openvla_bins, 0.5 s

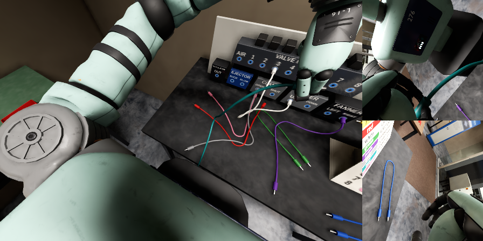R 474 95 229, -25 62 75, 50 74 -44, 12, tips 15 22 90, 14 57 92, 5 37 62. L 212 -54 216, 44 45 77, 36 -88 31, 2, tips 15 -28 89, 15 -48 91, 6 -38 53. Base. Head 30 56. Camera 533, -5 -49 -87

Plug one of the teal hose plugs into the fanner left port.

128 128 128 128 128 128 39 128 128 128 128 128 128 128 128 128 159 90 91 125 100 77 0 128 128 128 129 129 127 128 128 128 128 128 128 128 128
